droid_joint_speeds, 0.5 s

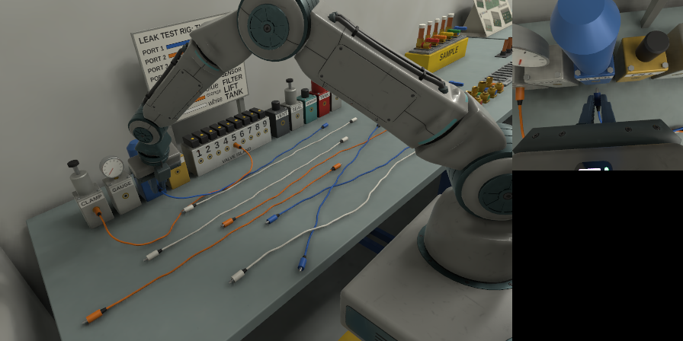R joints -33 47 -8 81 -13 31 40, 689 279 907, 42 -1 -91, -3 -100 0, 11. Torso joints 509. Base. Camera -41 506 1353, 68 -51 -52, -65 -75 -12

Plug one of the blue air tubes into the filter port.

[0.05, 0.10, 0.02, -0.20, 0.02, 0.11, -0.05, 1.00, 0.000, 0.000, 0.000, 0.000]
